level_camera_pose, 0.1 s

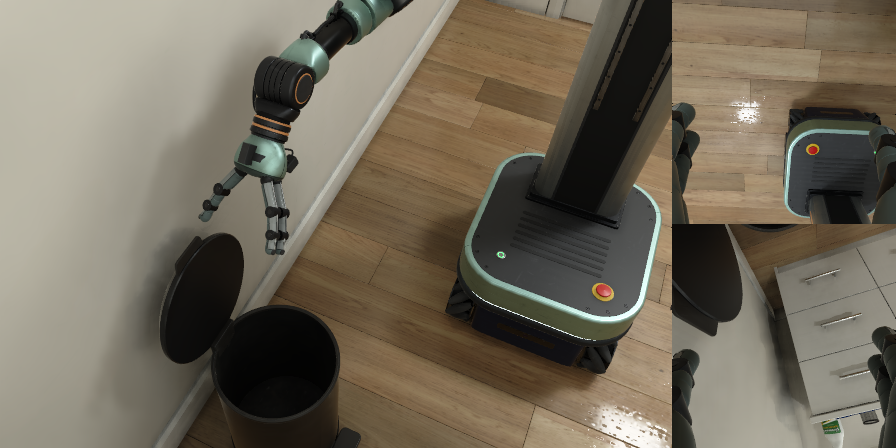R -144 810 630, -30 69 -65, 80 -18 -56, 126, tips 0 -75 146, 12 74 147, -12 74 147. L 593 849 485, 0 100 0, -90 0 43, 126, tips 0 75 145, 12 -74 147, -12 -74 147. Camera 1499, 1 78 62, 100 -1 0
R464702408470569435580482444126t500500500i500500500m500500500 L648712371500600500410500543126t500500500i500500500m500500500

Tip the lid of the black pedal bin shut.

R458706407
